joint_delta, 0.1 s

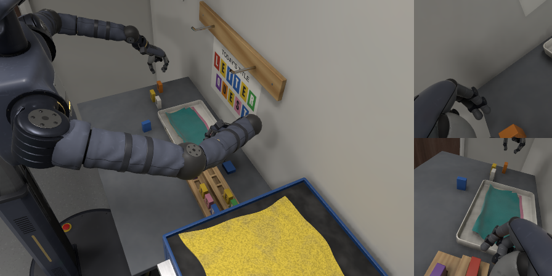R joints 67 17 -83 46 116 -79 -60, 541 -71 120, -43 -4 -90, 2 100 -5, 31, tips 15 15 125, 15 78 125, 6 43 74, -10 40 66, -21 39 60. L joints 17 71 -33 92 56 -41 24, 522 476 121, 0 0 -100, -100 -5 0, 32, tips 15 -23 124, 24 -71 125, 6 -71 126, -10 -40 66, -21 -39 59. Torso joints 745. Base. Camera 179 -794 1011, 30 63 -72, 92 -40 4

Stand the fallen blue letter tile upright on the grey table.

R508542486590459574591501t500499500i500500500m500500500r500500499l500500500 L500500500499501500499499t500500500i500500500m500500500r500500500l500500500 B500500500
